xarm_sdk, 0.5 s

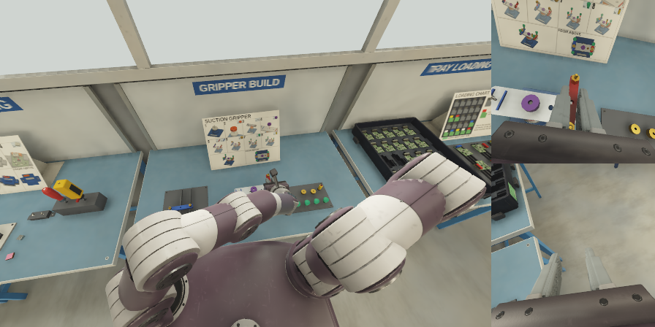R 105 -523 198, -14 -65 -75, -98 21 0, 39. L 437 -190 168, 79 1 -61, 0 -100 -1, 15. Base. Camera 14 -15 889, 60 -9 -80, -15 -99 0
right.set_servo_cartesian([105.4, -523.2, 198.0, 179.9, -41.8, -102.2])
right.set_gripper_position(351)
left.set_servo_cartesian([436.5, -190.3, 168.1, -179.0, -52.1, -0.5])
left.set_gripper_position(136)
base.move(0.0, 0.0, 0.0)

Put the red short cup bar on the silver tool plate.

right.set_servo_cartesian([105.4, -523.0, 198.0, 179.8, -41.8, -102.2])
left.set_servo_cartesian([436.0, -189.3, 159.8, -179.0, -52.0, -0.7])
left.set_gripper_position(3)
base.move(-0.1, 0.0, 0.0)
